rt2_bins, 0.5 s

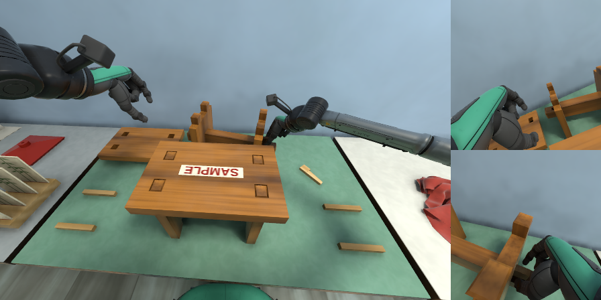R 588 -159 936, 5 37 -93, 96 -28 -6, 18, tips 16 22 124, 15 65 125, 7 46 66, -10 41 59, -22 41 52. L 478 195 1131, 29 -24 -93, -95 -1 -30, 29, tips 15 -16 125, 15 -77 125, 6 -43 74, -10 -40 66, -21 -39 60. Base. Head 0 39. Camera 127 0 1331, 71 0 -70, 0 -100 0

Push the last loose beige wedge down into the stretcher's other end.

0 124 110 158 128 128 128 177 128 127 128 128 130 129 128 127 134 128 128 132 129 127 131 128 128 128 128 128 128 176 128 128 128 128 128 128 128 128 128 128 128 128 128 128 128 128 128 128 128 128
